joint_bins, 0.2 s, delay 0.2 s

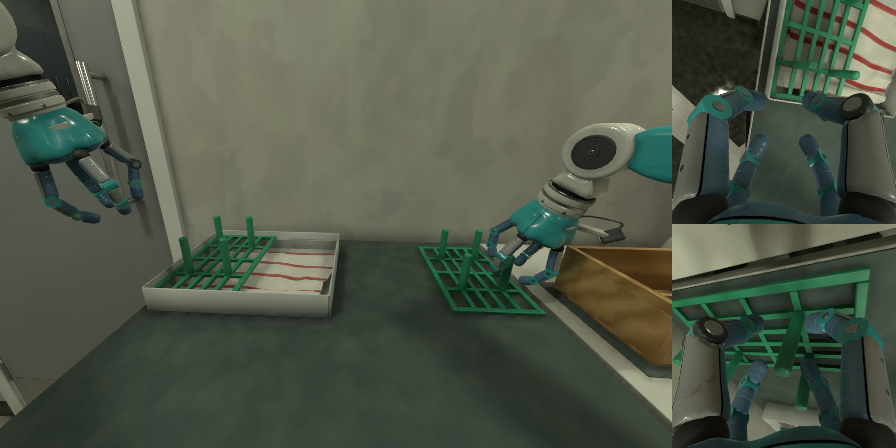R joints 57 43 -52 72 68 -69 -89, 610 -256 59, 30 19 -94, -54 84 0, 49, tips 0 -31 123, 32 0 123, 0 31 123, -31 0 123. L joints 105 81 -117 104 -74 45 4, 503 366 184, 30 -18 -94, 82 -46 34, 45, tips 0 29 123, 30 0 123, 0 -29 123, -30 0 123. Torso joints 502. Base. Head 6 20. Camera 169 9 286, 93 9 -34, 10 -100 0

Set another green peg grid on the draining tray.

127 127 128 127 127 129 128 99 128 128 128 128 128 128 128 128 128 128 128 128 129 135 128 133 126 130 127 92 128 128 128 128 128 128 128 128 128 128 128 128 128 128 128 128 128 128
